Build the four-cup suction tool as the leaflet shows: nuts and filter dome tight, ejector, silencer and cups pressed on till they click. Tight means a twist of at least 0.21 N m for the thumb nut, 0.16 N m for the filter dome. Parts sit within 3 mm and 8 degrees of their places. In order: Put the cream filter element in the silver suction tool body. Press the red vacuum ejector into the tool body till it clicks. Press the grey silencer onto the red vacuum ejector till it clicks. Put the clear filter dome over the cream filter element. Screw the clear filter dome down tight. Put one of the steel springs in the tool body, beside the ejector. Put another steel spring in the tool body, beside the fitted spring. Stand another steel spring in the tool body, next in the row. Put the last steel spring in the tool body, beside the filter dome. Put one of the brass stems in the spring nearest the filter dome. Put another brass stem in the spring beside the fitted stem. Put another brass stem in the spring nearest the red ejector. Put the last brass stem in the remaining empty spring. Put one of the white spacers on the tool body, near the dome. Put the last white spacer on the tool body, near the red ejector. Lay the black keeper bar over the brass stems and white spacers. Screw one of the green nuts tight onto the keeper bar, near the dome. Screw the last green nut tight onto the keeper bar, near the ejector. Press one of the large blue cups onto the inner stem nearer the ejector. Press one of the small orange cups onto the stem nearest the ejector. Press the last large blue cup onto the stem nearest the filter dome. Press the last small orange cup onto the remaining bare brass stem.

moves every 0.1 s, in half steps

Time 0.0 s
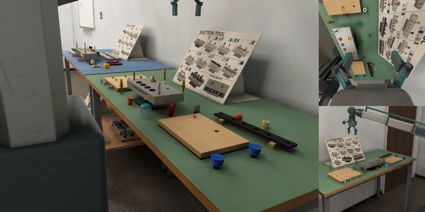C519 R527498530500600500591500542096e516447509

hold
R504504492
R510512480500502500460
R525524456500506500460
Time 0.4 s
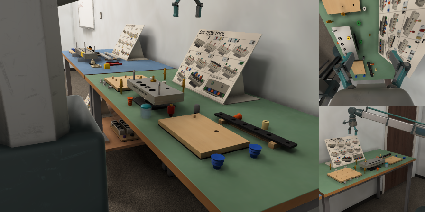C519 R528499528500600500591500541086e516448508

R537538430500512500460
R549550409500516500460
R554556399500518500468
R557560396500518500500
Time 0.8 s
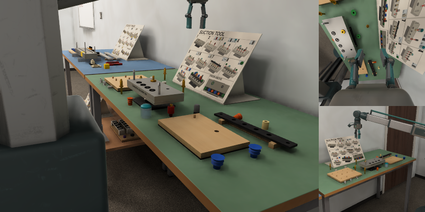C519 R535506515500600500594500534046e522455494

R557560394500518500500
R557562394500520500500
R557560394500520500500
R557562396500520500500
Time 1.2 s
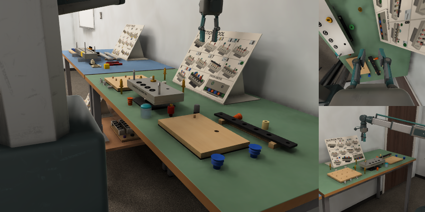C519 R546519494500600501598500521035e531465477

R557562396499520498500
R557562396499522498500
R557564394497522499500
R557564394498522501500
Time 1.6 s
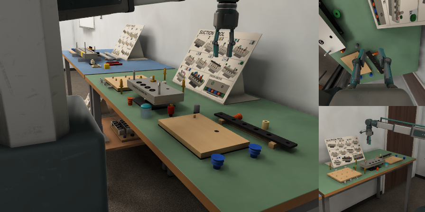C519 R557530476500600500600500508035e539475460

R557564396500522500500
R555566396500520500500
R556566398500520500500
R554568399500520500500
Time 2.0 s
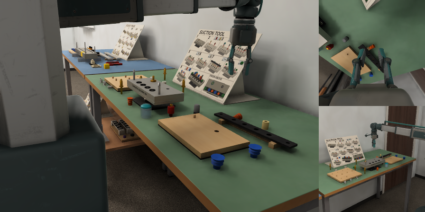C519 R566542458499600500600501495035e547485443

R554568399499520498500
R552572400499520498500
R553574401499518498500
R549576409498518501500
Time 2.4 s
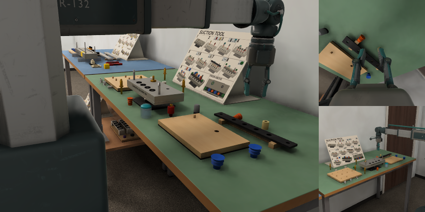C519 R576554440500600501599500484035e554496427

R544572419498516501500
R532562440500512500500
R519548464
R509532482499504498500
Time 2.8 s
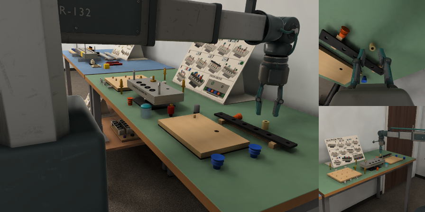C519 R581565430500600501597501477035e560506417

R502516495
hold
hold
hold
R499506503
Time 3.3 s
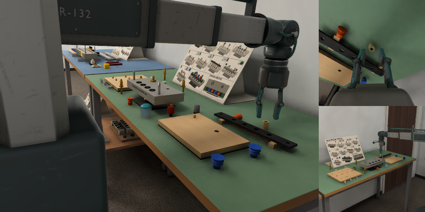C519 R581566430500600500597500476035e560508417

R499516503
R499528503
R500536500
R500532500
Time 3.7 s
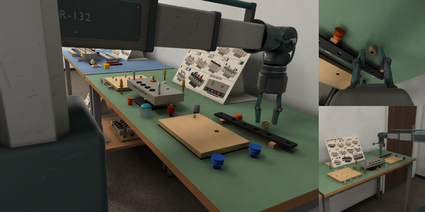C519 R581571430500600500597500476035e560511417

R500524500
hold
hold
hold
R500500500501500502478
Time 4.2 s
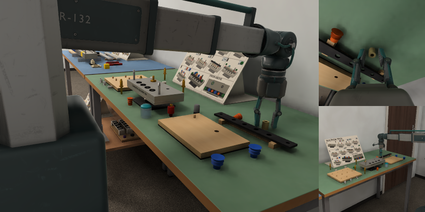C519 R581573430500600500597500476035e560514417

hold
hold
hold
hold
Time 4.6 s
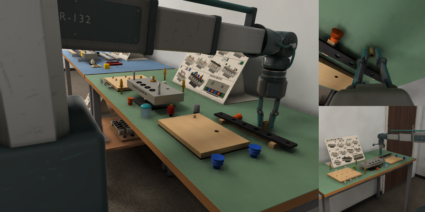C519 R581573430499600500597501476018e560514417

hold
R498492501
R497480503500500500494
R482462517
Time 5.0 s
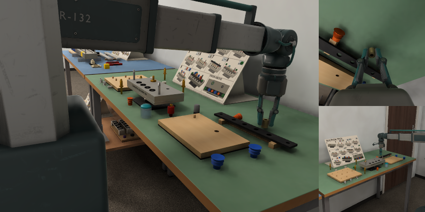C519 R581571430499600500597501476018e560513417

R458450538
R433444557
R415444572
R406450579
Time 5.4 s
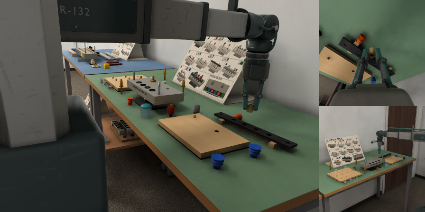C519 R569562441500600500597500476018e551505424

R402454584500500500500
R400460585
R401462587
R401464587
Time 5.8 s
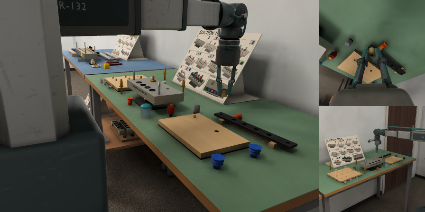C519 R552554456500600500597500476018e535498437

R398468586
R398470586
R399472588
R399472588
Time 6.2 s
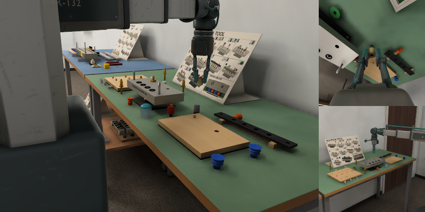C519 R536549469500600500597500476018e520493450

R397476588
R397478588
R397480588
R397484588
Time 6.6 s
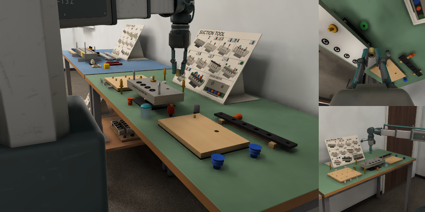C519 R516545486500600500597500476018e505490463

R397488588
R400496585
R408504578
R428514561
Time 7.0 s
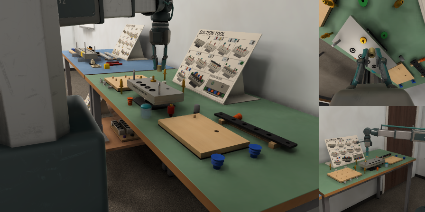C519 R499545501500600500597500476018e490489477

R454522539
R477520520
R492514507
hold
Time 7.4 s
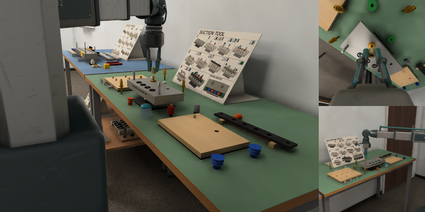C519 R494548505500600500597500476018e485491482

R500502500
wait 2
R500504500499500498500
R501508502
R499516503
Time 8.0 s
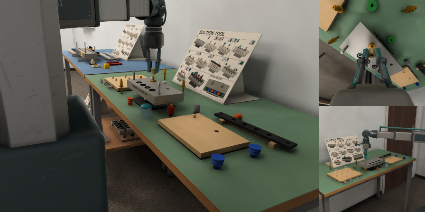C519 R494549505501600500597499476018e485492482

R501522502
R500526500
R500526500
R500520500
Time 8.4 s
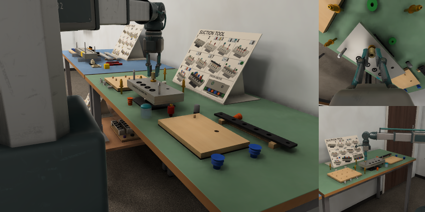C519 R494553505501600500597499476018e485496482

R500514500
R500508500
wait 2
R500502500500500500510
R500502500500500500509
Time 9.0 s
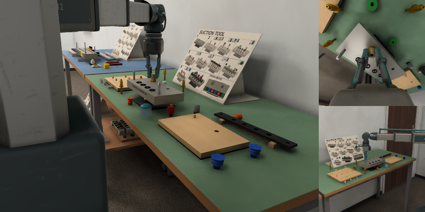C519 R494554505501600500597499476018e485497482

hold
hold
hold
hold
R500494500
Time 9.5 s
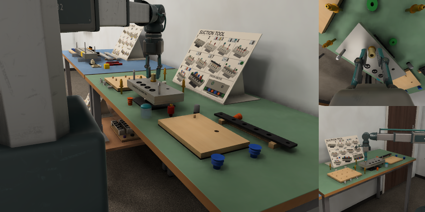C519 R494554505501600500597499476027e485497482

R500480500
R500462500
R499448498
R506446485500494500512
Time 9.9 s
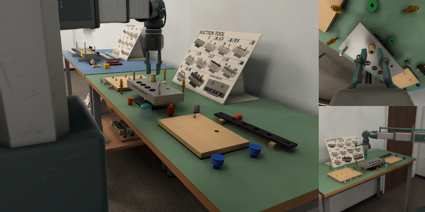C519 R494549505501600500597499476027e485493482

R512450462500486500500
R522458433500476500500
R529464406500468500500
R534472389498462501500
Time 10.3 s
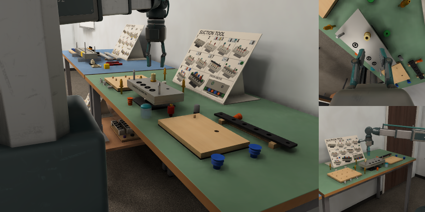C519 R497541495501600500599499488039e487486472

R538480381498458501500
R538488381500456500500
R537496380500456500500
R538508381500456500500
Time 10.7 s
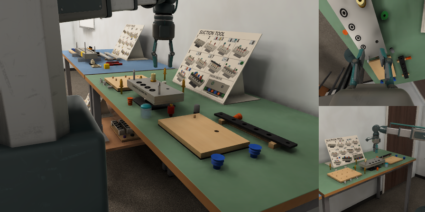C519 R504538474500600500599500514039e492484452

R538522381498456501500
R535544397498460501500
R525566419500464500500
R516582448500472500500
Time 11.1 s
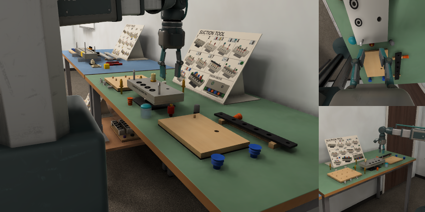C519 R510545456499600500592500538039e496489435

R508590474
R503580490
R500560500
R500536500
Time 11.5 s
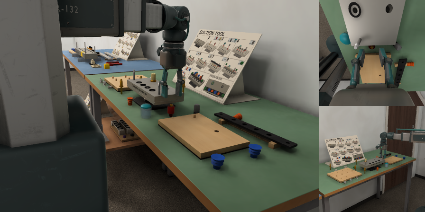C519 R511559452499600500589500545039e497501432

R500518500
hold
hold
hold
R500504500
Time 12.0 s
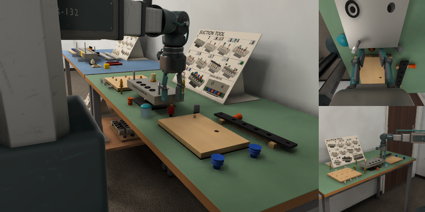C519 R511561452500600500589500545039e496503432

R500512500
R500524500
R500536500
R500540500
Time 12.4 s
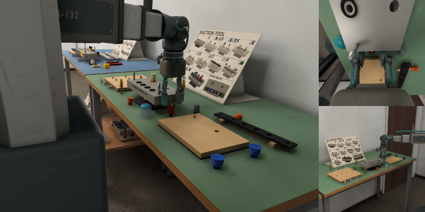C519 R511566452500600500589500545039e497506432

R500538500
R500528500
R500520500
hold
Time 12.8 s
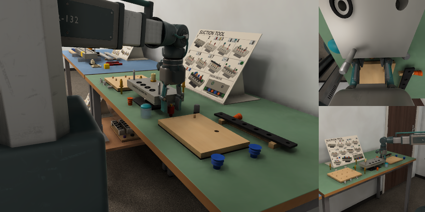C519 R511571452500600500589500545039e497511432

hold
hold
R500500500500500500472
hold
hold
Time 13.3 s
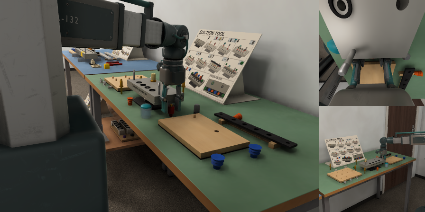C519 R511571452500600500589500545031e497511432

hold
hold
hold
hold
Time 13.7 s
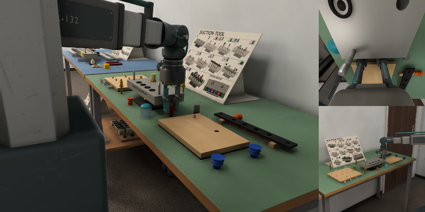C519 R511571452500600500589500545021e497511432

hold
R500492500
R500478500
R500450500
R500418500
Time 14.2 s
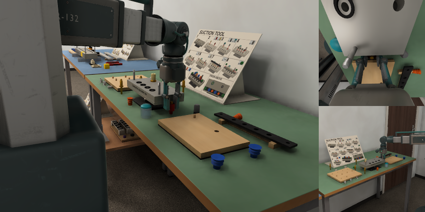C519 R511567452500600500589500545021e497508432

R500402500
R500402500
R498414513
R496430537
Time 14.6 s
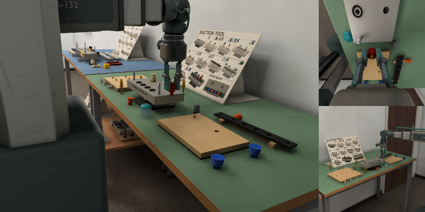C519 R511550453500600500589500545021e496494432

R492448570
R489470599
R488496608
R489526599
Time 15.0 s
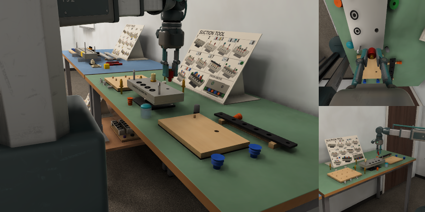C519 R509544467500600500589500545021e496489446

R493542572
R495542540
R499530515
hold
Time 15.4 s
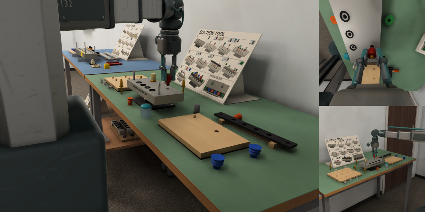C519 R508551477500600500589500545021e496494455

R500506500
hold
hold
R500504500
R500508500497500499500
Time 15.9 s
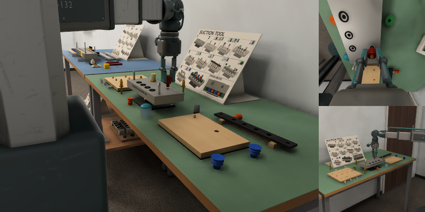C519 R508552477500600500589500545021e496495455

R500514500
R500516500
R500520500
R500520500
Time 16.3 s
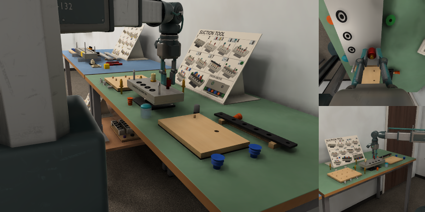C519 R508554477500600499589500545021e496497456

R500522500
R500526500
R500524500
R500524500
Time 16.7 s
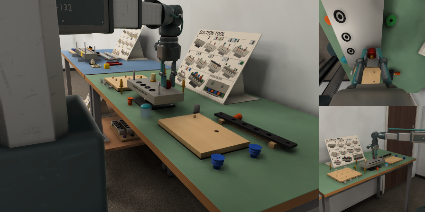C519 R508556477500600499589500545021e496499456

hold
R500516500
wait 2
R500506500
R500498500
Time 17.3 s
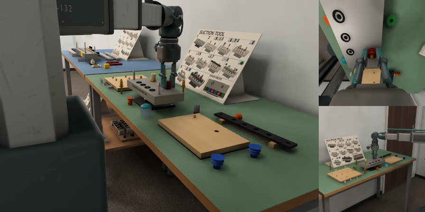C519 R508557477500600499589500545021e496500456

R500496500
hold
hold
R500500500
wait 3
R500500500500500500510
hold
